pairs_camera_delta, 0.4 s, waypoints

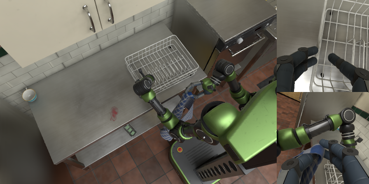R 269 3 1238, -94 30 15, -32 -94 -14, 0, tips 0 -6 145, 12 2 147, -12 2 147. L 23 -73 1455, -25 -5 97, 84 -51 19, 19, tips 0 19 145, 12 -17 147, -12 -18 147. Camera 2360, -3 -41 -91

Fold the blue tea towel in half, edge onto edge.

R: position x=+0 y=+0 z=+0 thumb thumb_x=+0 thumb_y=+20 thumb_z=-11 index index_x=+0 index_y=-17 index_z=-10 middle middle_x=+0 middle_y=-19 middle_z=-9 | L: position x=+97 y=+8 z=-18 rotation rx=-2.2 ry=+16.8 rz=-3.6 grip=-1 thumb thumb_x=+0 thumb_y=+0 thumb_z=-1 index index_x=+0 index_y=+0 index_z=-1 middle middle_x=+0 middle_y=+0 middle_z=+0
